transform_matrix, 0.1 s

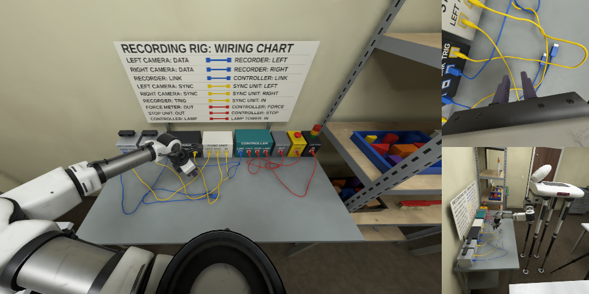R 643 128 106, 18 -21 -96, -79 -62 -1, 24. Base. Head 0 46. Camera 251 0 672, 70 0 -72, 0 -100 0
matrix: 0.591 -0.787 0.175 0.643 -0.758 -0.617 -0.214 0.128 0.276 -0.006 -0.961 0.106; gripper: 0.024
base: 0.000 0.000 0.000
head: 0.000 0.798

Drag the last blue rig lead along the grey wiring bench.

matrix: 0.462 -0.878 0.123 0.615 -0.852 -0.478 -0.213 0.184 0.246 -0.006 -0.969 0.098
head: 0.002 0.798
